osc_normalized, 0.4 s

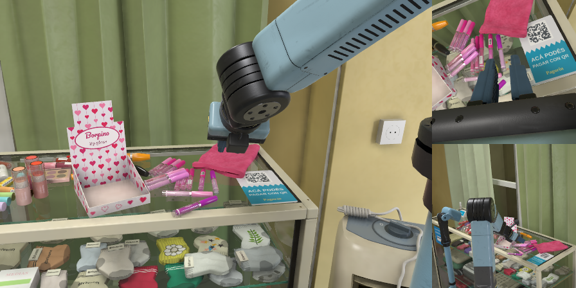R 328 579 1107, 59 49 -64, 60 -80 -7, 21. Camera -213 253 1324, 79 52 -33, 56 -83 3

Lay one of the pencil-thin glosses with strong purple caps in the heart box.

[0.069, 0.134, -0.209, -0.220, 0.133, 0.045, 0.56]
